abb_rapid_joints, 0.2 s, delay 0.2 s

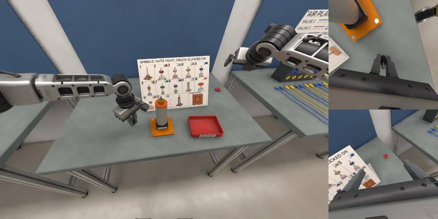R joints 87 58 -80 96 47 -70 -120, 616 -349 286, 73 -22 -64, -30 -96 0, 110. L joints 87 37 -103 99 85 -76 -63, 443 149 87, 0 0 -100, -81 58 0, 15. Torso joints 483. Base. Head 0 46. Camera 121 0 507, 70 0 -72, 0 -100 0
T_ROB_R: MoveAbsJ [87.1,57.6,-79.9,95.8,47.1,-69.7,-119.7], vmax, fine, tool0;
T_ROB_R: g_MoveTo 110.0;
T_ROB_L: MoveAbsJ [87.0,37.3,-103.2,99.2,85.2,-75.6,-63.0], vmax, fine, tool0;
T_ROB_L: g_MoveTo 14.7;
Set_torso [483.2];
Set_base [0.0,0.0,0.0];
Set_head [0.0,46.0];

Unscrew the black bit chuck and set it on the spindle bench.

T_ROB_L: MoveAbsJ [79.8,38.4,-106.5,96.1,78.9,-68.7,-76.3], vmax, fine, tool0;
T_ROB_L: g_MoveTo 6.9;
Set_base [-0.1,0.0,0.0];
Set_head [-0.1,45.9];
